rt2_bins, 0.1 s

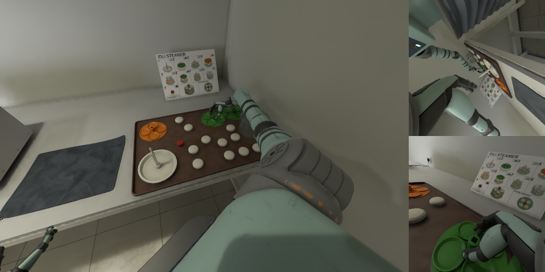R 493 -556 1026, 11 53 -84, 98 -20 0, 42, tips 12 12 105, 18 67 106, 3 66 105. L 369 223 1141, 90 -38 -21, 39 92 0, 81, tips 13 10 103, 18 -89 104, 3 -90 105. Base. Head -44 47. Camera 52 -56 1549, 49 -47 -73, -69 -72 0

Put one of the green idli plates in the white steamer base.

0 128 128 127 128 128 128 139 129 131 127 128 127 128 128 128 128 128 128 128 128 128 128 0 128 128 128 128 128 128 128 128 128 128 128 128 128 128
